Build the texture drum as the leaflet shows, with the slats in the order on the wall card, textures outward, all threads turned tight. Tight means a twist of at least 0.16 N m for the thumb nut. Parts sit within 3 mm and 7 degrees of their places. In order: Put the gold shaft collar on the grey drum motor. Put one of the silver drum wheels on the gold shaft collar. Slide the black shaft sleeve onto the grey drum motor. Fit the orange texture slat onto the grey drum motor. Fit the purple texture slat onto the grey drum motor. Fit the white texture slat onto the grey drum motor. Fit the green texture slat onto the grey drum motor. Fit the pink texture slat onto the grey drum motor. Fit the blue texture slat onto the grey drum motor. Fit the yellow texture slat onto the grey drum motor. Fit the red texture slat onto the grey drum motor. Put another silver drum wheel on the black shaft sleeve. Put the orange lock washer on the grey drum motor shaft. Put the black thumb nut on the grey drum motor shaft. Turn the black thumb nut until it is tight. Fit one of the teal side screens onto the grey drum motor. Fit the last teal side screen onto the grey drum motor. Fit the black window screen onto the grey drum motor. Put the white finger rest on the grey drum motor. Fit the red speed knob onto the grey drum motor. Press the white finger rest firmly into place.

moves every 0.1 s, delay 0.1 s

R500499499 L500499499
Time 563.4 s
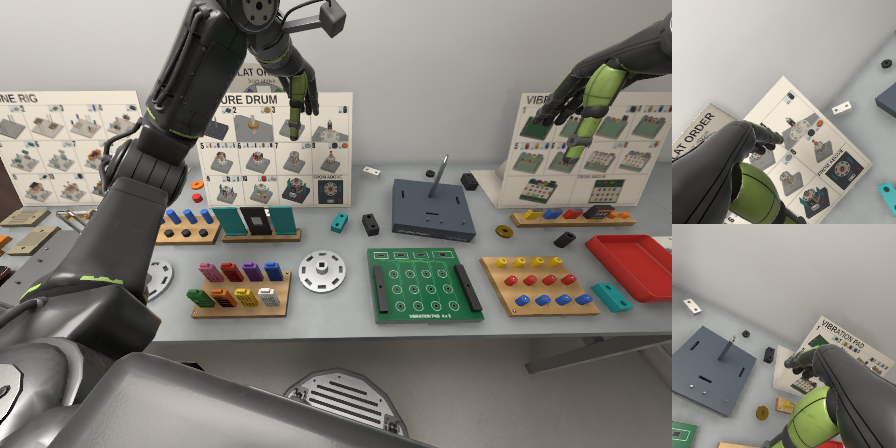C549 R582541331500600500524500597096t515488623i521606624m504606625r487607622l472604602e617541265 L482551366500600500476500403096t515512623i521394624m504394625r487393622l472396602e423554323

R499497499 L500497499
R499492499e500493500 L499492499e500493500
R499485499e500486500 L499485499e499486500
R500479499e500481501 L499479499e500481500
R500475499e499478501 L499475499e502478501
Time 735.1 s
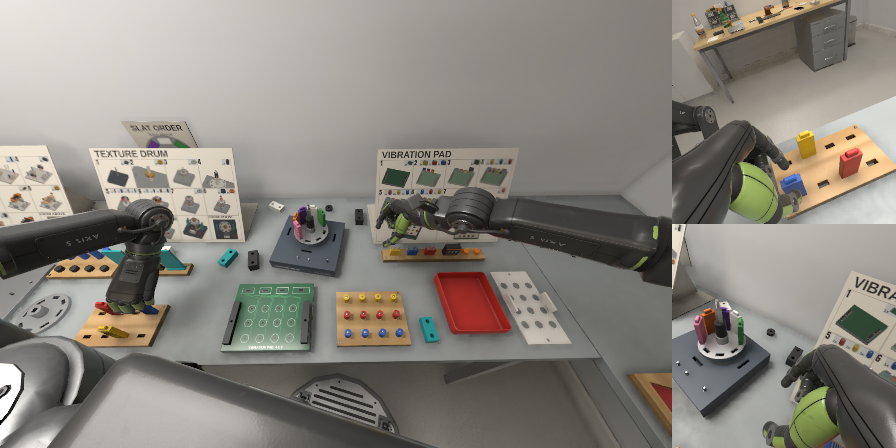C549 R529612340459591492481500598028t515517624i515577625m506543574r490540566l479539559e613551273 L379630303462593499498500600014t515474624i515433625m506457575r490460566l479461560e371554270

hold
L502501498500499500500
L502505497
L502506497500498500500
L503506498
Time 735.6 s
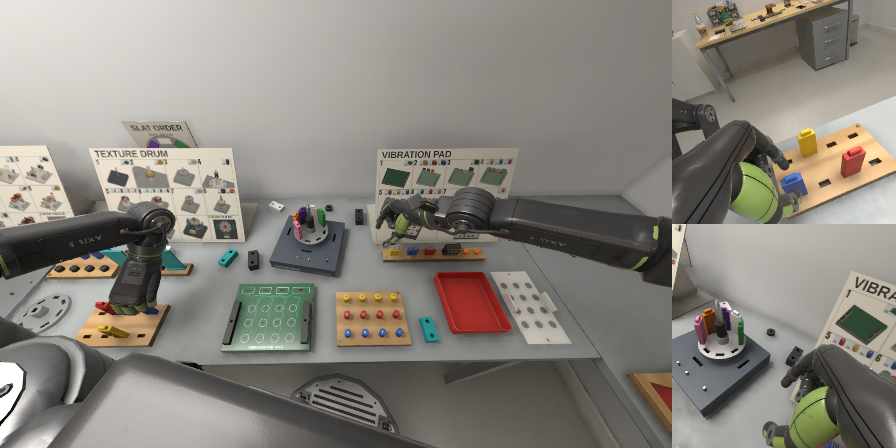C549 R529612340459591492481500598028t515517624i515577625m506543574r490540566l479539559e613551273 L379631302462593499497500600014t515474624i515433625m506457575r490460566l479461560e371554270

L503507498500498499500
L502506498
L501503498
hold
hold
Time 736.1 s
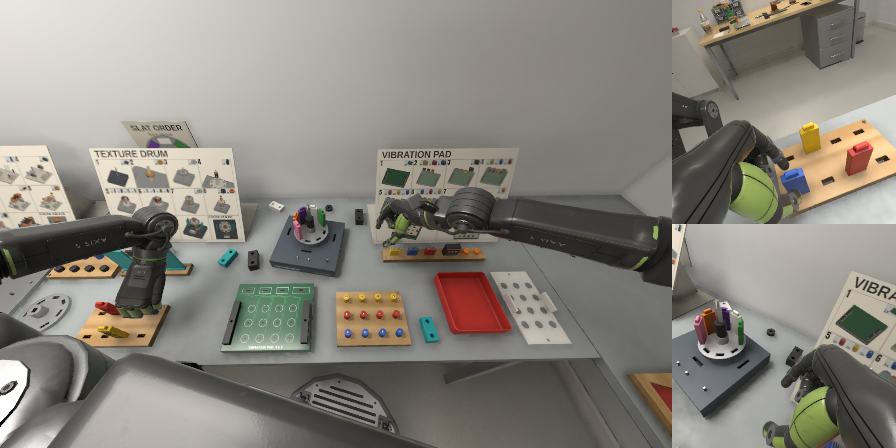C549 R529612340459591492481500598028t515517624i515577625m506543574r490540566l479539559e613551273 L380635302463593498494500600014t515474624i515433625m506457575r490460566l479461560e372554272

hold
Lt500496500i500505500
hold
Lt500496500i501506500
Lt500497500i501506500
Lt500497500i501505500
Lt500497500i501506500
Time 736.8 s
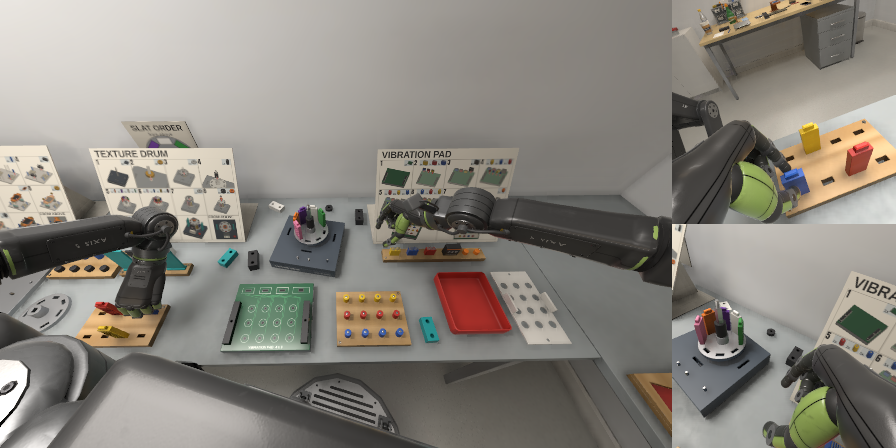C549 R529612340459591492481500598028t515517624i515577625m506543574r490540566l479539559e613551273 L380635302463593498494500600006t515469624i516440626m506457575r490460566l479461560e372554272

Lt500497500i500506500
Lt500496500
Lt501490497i502511495m500500498r500500499l500500499
Lt502479492i504521489m500500497r500500497l500500497
Lt503470486i506529483m500500497l501500497
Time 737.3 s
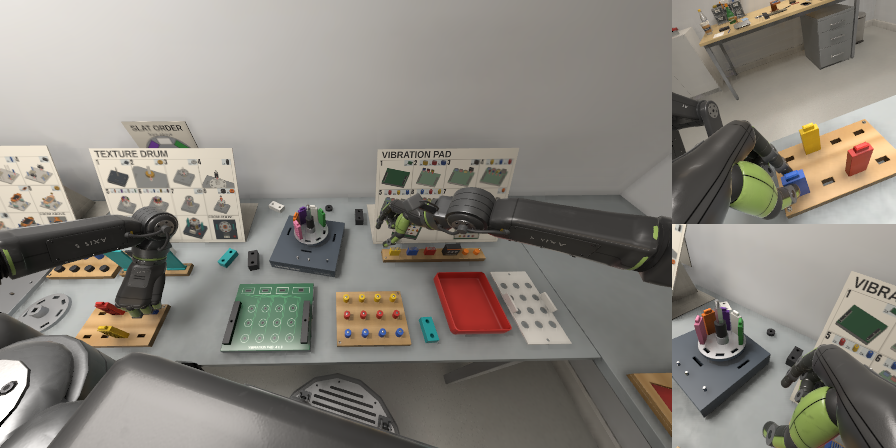C549 R528612340459591492481500598028t515517624i515577625m506543574r490540566l479539559e613551273 L380635302463593498494500600001t515467625i516445626m506457574r490460565l479461560e372554272

Li505528485m500500497r500500497
Li505529485m500500497r500500497l501499497
L501496499t505472488m500500497
L500492499m500500497r500500497l500500498
L500490499m500500497r500499497l500500498
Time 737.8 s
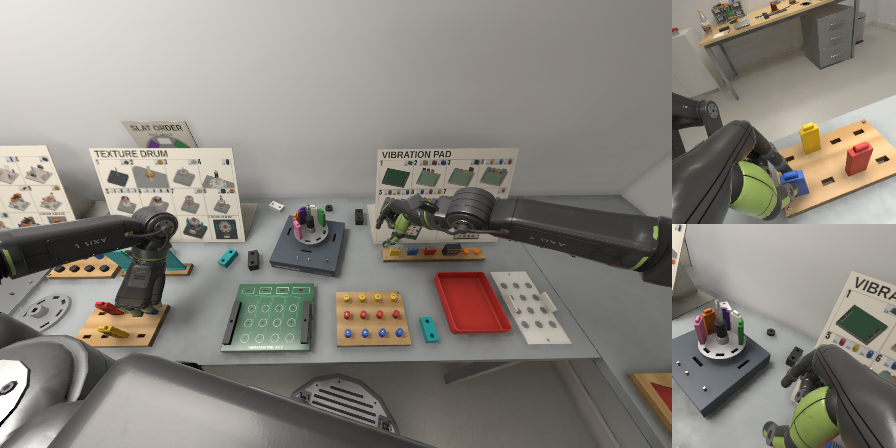C549 R528612340459591492481500598028t515517624i515577625m506543574r490540566l479539559e613551273 L380634302463593497494501600000t514465623i516445625m506456569r490460561l479460555e372554271

L500490499
L501488499i506529484m500500497r500499498l500499498
L501483499e498502493
L501477499e497502490
L501472498m500499498r500499499l500499499
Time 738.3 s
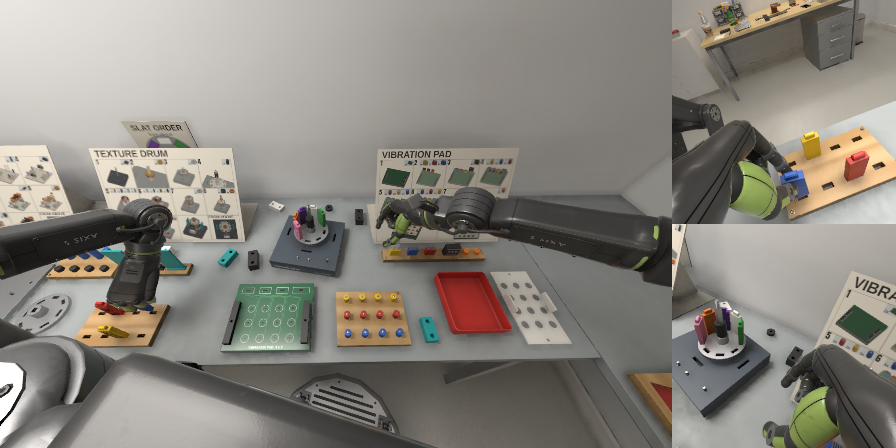C549 R529611340459591492481500598028t515517624i515577625m506543574r490540566l479539559e613551273 L380628302463593498494500600000t514465624i516446625m506456565r490459557l478460552e371554268

L500474498500498501500
L501482499500497501500
L502488500500497500500
L502490500500497500500
L502491499500496500500
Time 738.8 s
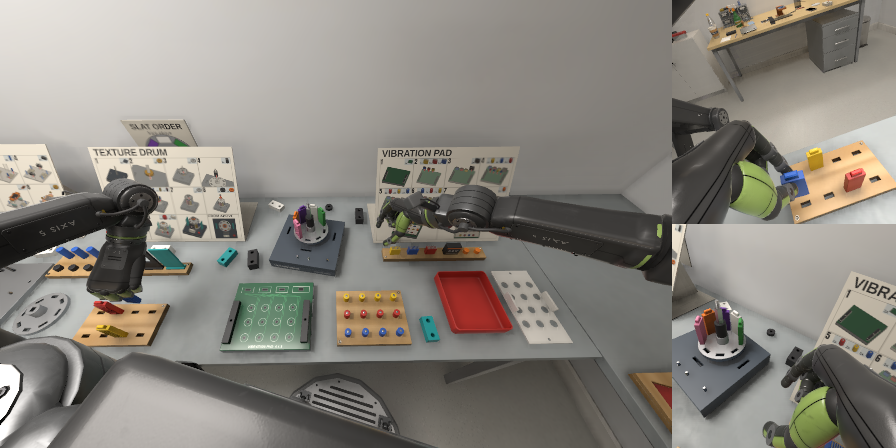C549 R529611340459591492481500598028t515517624i515577625m506543574r490540566l479539559e613551273 L380616302463593497491500600000t514465624i516446625m506455563r490458556l478459551e370552265

L503490500500496500500
L504491501500493500500
L506493502500488500500
L508495503500485500500
L508497503500483501500
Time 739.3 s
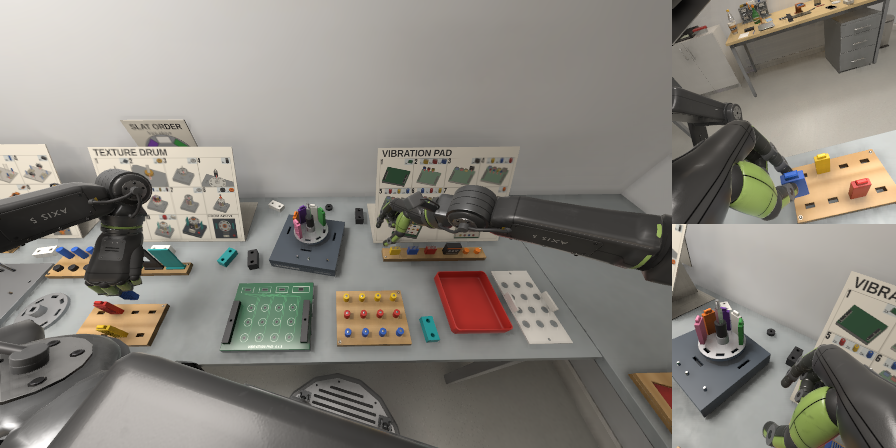C549 R528611340459591492481500598028t515517624i515577625m506543574r490540566l479539559e613551273 L382612303464593492478500598000t514465624i516446625m506455563r490458556l478459551e370549267

L508498503500482501500t506472487r499499499
L508498503501483500500e501499504
L508498503501483500500
L508498503500482500500
L508499503500482500500
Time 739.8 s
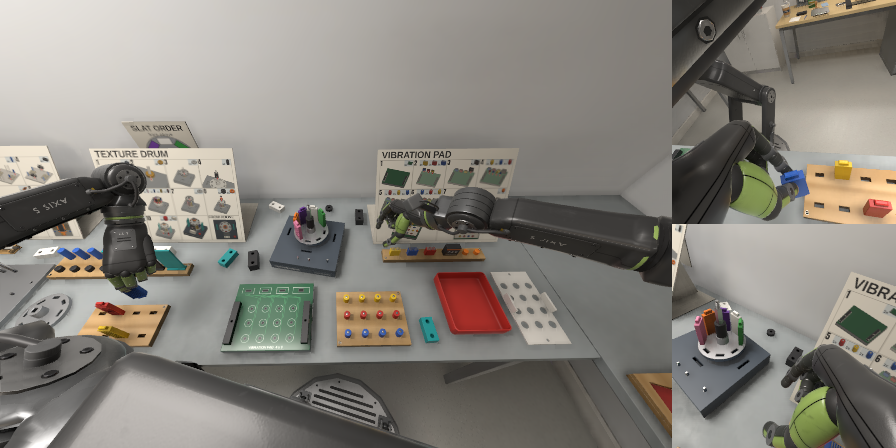C549 R529612340459591493481500598028t515517624i515577625m506543574r490540566l479539559e613551273 L386612304468593481448500585000t515465624i516446625m506455563r489457556l478459551e371551269

L508497502500483500500
L508497502501483500500
L507497502501482500500
L508497503500482500500
L508498503500482500500
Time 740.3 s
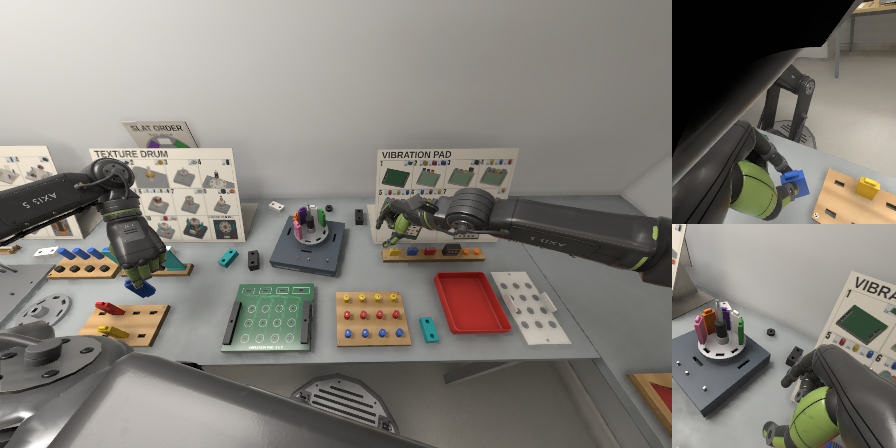C549 R529612340459591492481500598028t515517624i515577625m506543574r490540566l479539559e613551273 L391612306476593471422499563000t515465623i516446625m506455563r489457556l478459551e371550269

L508498503500483500500
L507498503500483500500
L508498503501482500500
L511497503501482500500
L519497506500483500500
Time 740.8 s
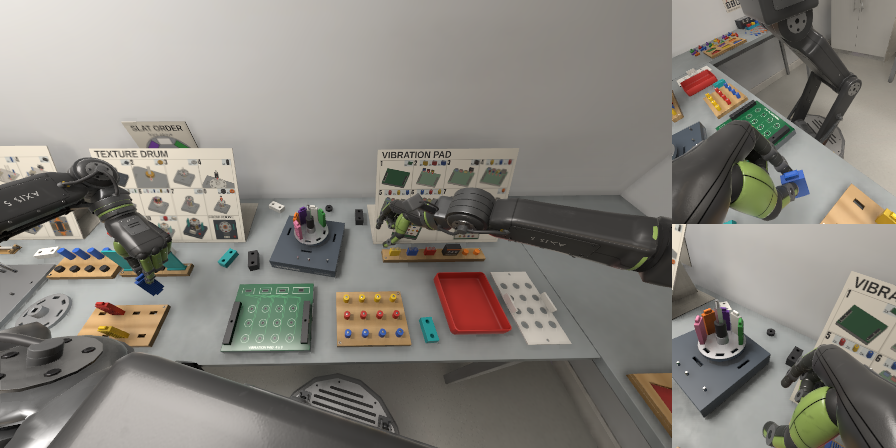C549 R529612340459591492481500598028t515517624i515577625m506543574r490540566l479539559e613551273 L395611308487593465406499533000t515465623i516446625m506455563r489457556l478459551e370548266

L528498511500484500500
L535498515500488500500
L539497516500493500500
L541497516500496500500
L541498516e508528519
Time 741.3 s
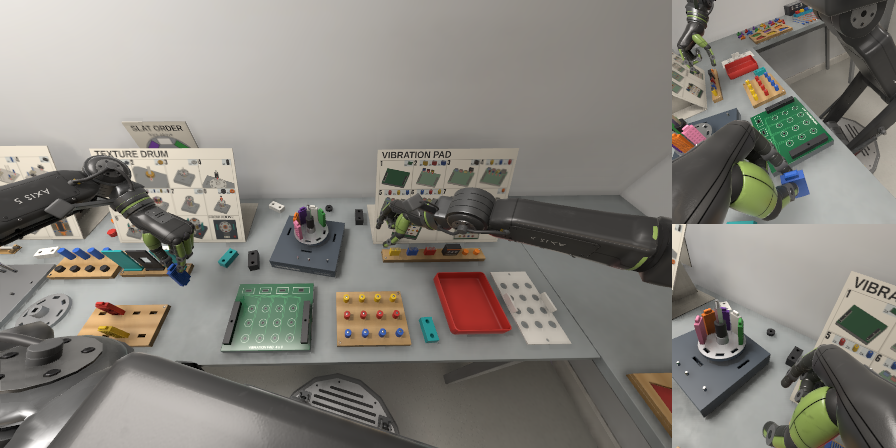C549 R529612340459591492481500598028t515517624i515577625m506543574r490540566l479539559e613551273 L411611315496592462400499509000t515465623i516446625m506455563r489457556l478459551e371551269

L541498515e510533522
L541497513
L541495515
L541496516t507472488i506529485
L542497516500500501500
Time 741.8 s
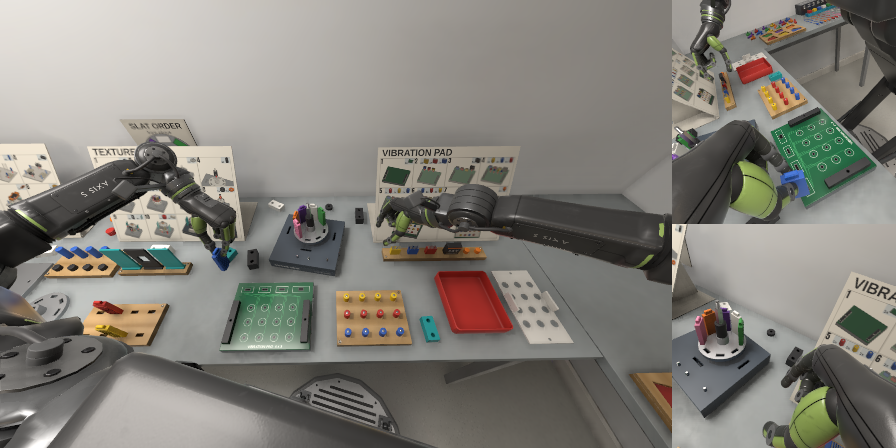C549 R528610340459591493481500598028t515517624i515577625m506543574r490540566l479539559e613550273 L433608324496592462400499508000t515465623i516446625m506455563r489457556l478459551e377564282

L542497515
L542497515
L542497514
L541498514
L540499514t502472487
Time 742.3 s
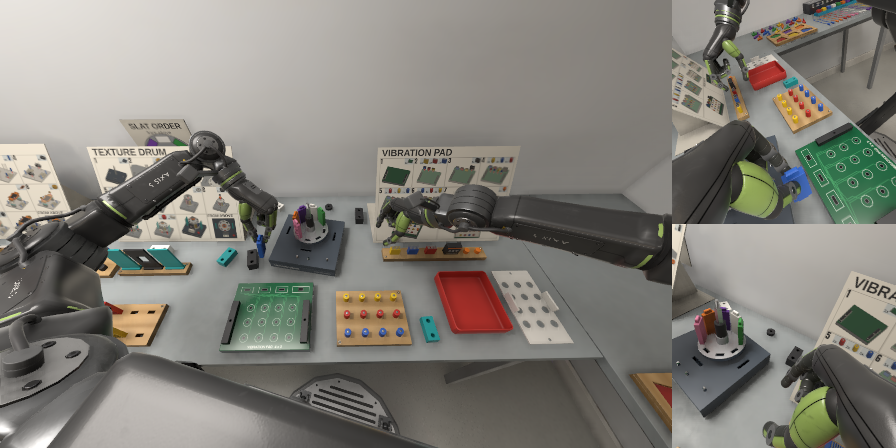C549 R528610339459591492481500598028t515517624i515577625m506543574r490540566l479539559e612550273 L456607333495592461400498508000t518465624i516446626m506455563r489457556l478459551e391575298

L539499515
L539498516500500501500
L535499515
L532500515
L529501516
